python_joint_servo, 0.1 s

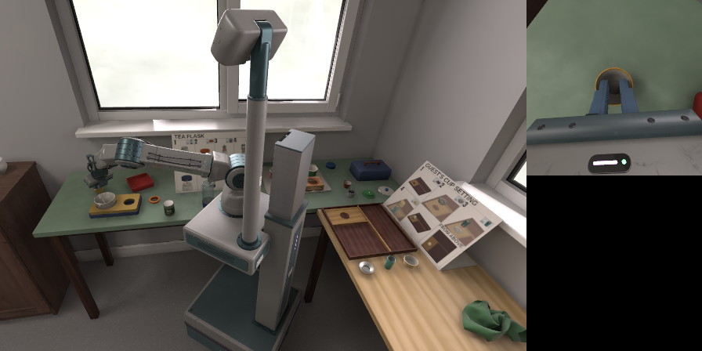R joints -38 74 -47 72 -116 -26 -14, 785 128 40, 51 -9 -86, -17 -99 1, 16. Torso joints 500. Base. Camera -393 771 917, 34 -75 -56, -89 -46 7
arm.servo_j([-0.666, 1.284, -0.812, 1.258, -2.028, -0.462, -0.241])
arm.gripper.move(0.016)
torso.move(0.500)
base.move(0.000, 0.000, 0.000)

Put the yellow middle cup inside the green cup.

arm.servo_j([-0.688, 1.226, -0.845, 1.292, -2.052, -0.502, -0.239])
arm.gripper.move(0.021)
